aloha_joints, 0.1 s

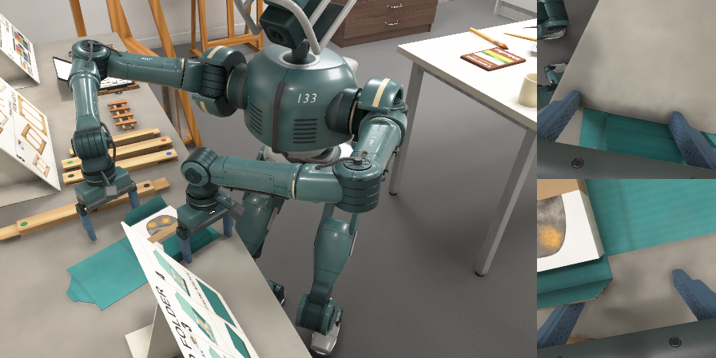R joints 116 55 -120 104 -75 74 -27, 456 -264 21, 2 8 -100, 95 -32 -1, 104. L joints 96 9 -95 93 -85 86 -26, 412 -40 13, 1 0 -100, 95 -33 1, 104. Torso joints 256. Base. Camera 1035 414 761, -72 -35 -60, -44 90 0
[1.675, 0.150, -1.658, 1.615, -1.475, 1.494, -0.446, 0.94, 2.023, 0.954, -2.103, 1.821, -1.314, 1.296, -0.475, 0.95, 0.256, 0.000, 0.000, 0.000]

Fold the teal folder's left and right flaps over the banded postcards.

[1.675, 0.149, -1.657, 1.615, -1.473, 1.494, -0.449, 0.94, 2.015, 0.915, -2.118, 1.815, -1.341, 1.309, -0.442, 0.95, 0.255, 0.000, 0.000, 0.000]
